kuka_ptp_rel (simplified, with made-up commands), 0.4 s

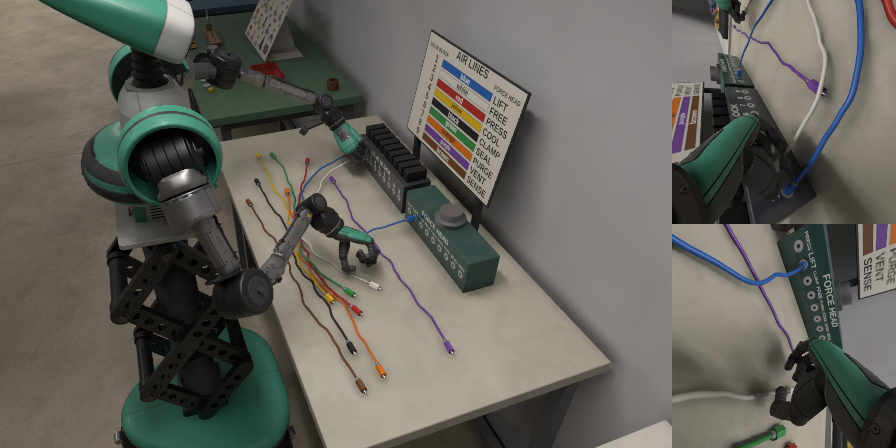R joints 16 33 -47 110 -13 -86 36, 435 -202 17, 1 -51 -86, 100 5 -1, 15, tips 17 26 106, 17 68 108, 6 43 74, -10 40 66, -21 39 59. L joints 73 46 -96 59 129 -36 -119, 622 282 39, 57 10 -82, 4 99 15, 0, tips 18 -36 107, 19 -55 109, 7 -45 63, -10 -43 56, -22 -42 51. Torso joints 321. Base. Camera 6 -1169 982, 27 74 -61, 94 -35 0

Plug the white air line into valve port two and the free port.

R: PTP_REL {A1 1.61, A2 0.97, A3 0.20, A4 3.23, A5 1.93, A6 -3.27, A7 -1.10}
R: GRIP(15.7)
L: PTP_REL {A1 0.17, A2 0.16, A3 -0.07, A4 0.26, A5 -0.09, A6 0.01, A7 0.18}
SET_torso({t1 -0.9})
